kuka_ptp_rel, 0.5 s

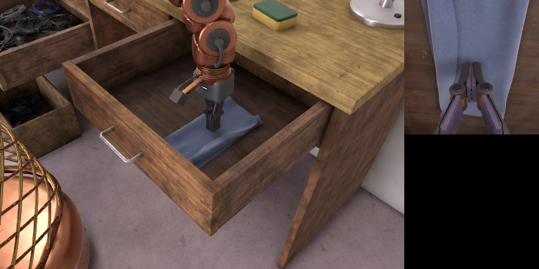R joints 107 27 -15 10 2 19 -36, 74 -674 646, -5 -4 -100, 67 74 -6, 0. Torso joints 544. Camera -506 -659 1188, 71 1 -71, 3 -100 2

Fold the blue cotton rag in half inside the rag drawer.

PTP_REL {A1 -0.32, A2 0.56, A3 0.33, A4 -0.23, A5 -1.06, A6 -0.17, A7 0.33}
